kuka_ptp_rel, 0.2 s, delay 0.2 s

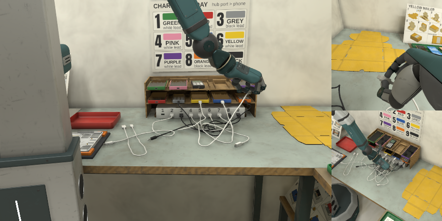R joints 90 54 97 -19 47, 92 -668 962, 44 -32 -84, -58 -81 1, 1, tips 18 35 106, 19 57 108, 6 45 62. Torso joints 766. Base. Camera -742 -263 1178, 95 -14 -29, -15 -99 -3

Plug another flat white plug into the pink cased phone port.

PTP_REL {A1 -1.92, A2 -4.10, A3 8.35, A4 -4.40, A5 0.24}
GRIP(0.0)
